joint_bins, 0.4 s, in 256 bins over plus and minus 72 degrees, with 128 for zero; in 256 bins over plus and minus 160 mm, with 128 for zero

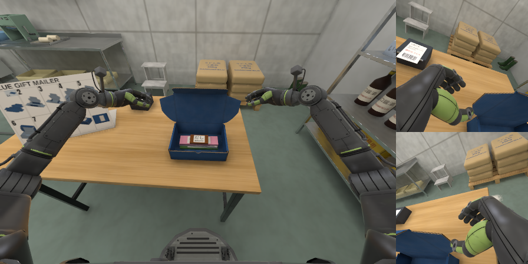R joints 53 48 -35 83 85 -54 50, 627 -234 204, 12 85 -52, 97 -21 -12, 43, tips 15 18 125, 21 76 125, 4 76 125, -13 76 122, -27 79 109. L joints 54 51 -38 85 86 -51 53, 620 228 201, 13 -85 -51, -97 -22 12, 44, tips 15 -18 124, 21 -77 125, 4 -76 125, -12 -77 122, -27 -79 109. Torso joints 351. Base. Head 0 46. Camera 104 0 540, 69 0 -72, 0 -100 0

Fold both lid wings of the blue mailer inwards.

127 128 127 131 125 130 132 112 128 129 128 128 128 128 128 128 128 128 127 128 128 127 128 129 126 127 127 127 128 128 114 128 126 128 128 129 128 128 128 128 128 129 128 128 130 128 128 128 128 128 128 128
